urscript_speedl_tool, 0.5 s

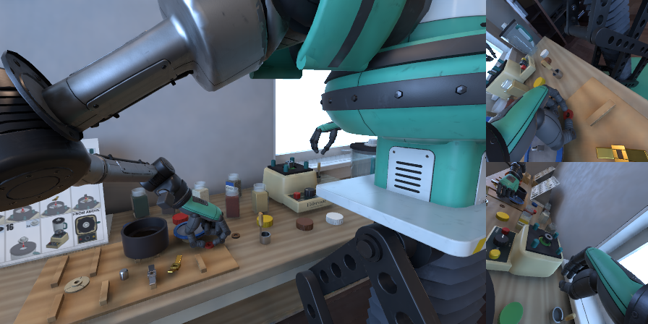R 305 193 942, -26 96 2, -96 -26 6, 10, tips 15 35 124, 21 59 125, 4 60 125, -12 60 122, -27 62 109. L -94 342 524, 0 100 0, -96 0 -28, 8, tips 18 -30 107, 18 -62 108, 7 -45 65, -10 -41 58, -22 -41 52. Base. Camera 343, -1 24 97, 100 3 0

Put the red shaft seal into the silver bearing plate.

speedl(in_tool([0.000, 0.000, 0.000, 0.00, 0.00, 0.00]), a=5) # right
rq_move(229) # right
set_thumb([0.000, 0.000, 0.000]) # right
set_index([0.000, 0.000, 0.000]) # right
set_middle([0.000, 0.000, 0.000]) # right
set_ring([0.000, 0.000, 0.000]) # right
set_little([0.000, 0.000, 0.000]) # right
speedl(in_tool([-0.001, 0.000, -0.023, 0.00, 0.00, 0.00]), a=5) # left
rq_move(255) # left
set_thumb([0.000, 0.000, 0.000]) # left
set_index([0.000, 0.000, 0.000]) # left
set_middle([0.000, 0.000, 0.000]) # left
set_ring([0.000, 0.000, 0.000]) # left
set_little([0.000, 0.000, 0.000]) # left
set_base([0.000, 0.000, 0.000])
